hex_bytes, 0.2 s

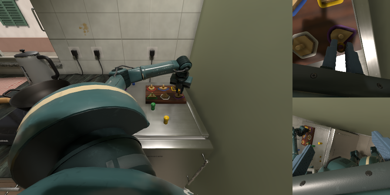R 255 -111 -213, 37 74 56, 44 40 -81, 110. L 208 386 558, 16 94 30, 89 -1 -46, 16. Base. Head 60 38. Camera 469, 0 62 79, 100 0 0

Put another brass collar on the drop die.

80080080080080080000083C7F1812800800800FFF800800800800800
